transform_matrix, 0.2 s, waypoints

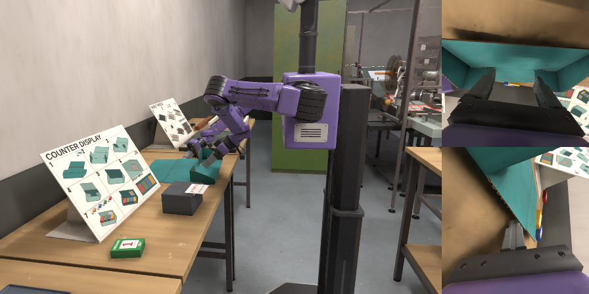R 613 -245 899, 46 77 -44, 23 38 90, 0. L 454 -110 944, 74 -3 -67, 4 100 0, 80. Base. Camera 178 1159 1374, 16 -95 -27, -99 -16 -3
right matrix: -0.859 0.225 0.460 0.613 0.513 0.376 0.772 -0.245 0.001 0.899 -0.438 0.899; gripper: 0.000
left matrix: -0.671 0.042 0.740 0.454 0.024 0.999 -0.034 -0.110 -0.741 -0.005 -0.672 0.944; gripper: 0.080
base: 0.000 0.000 0.000

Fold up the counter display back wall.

left matrix: -0.570 0.050 0.820 0.466 0.033 0.999 -0.039 -0.111 -0.821 0.005 -0.571 0.933
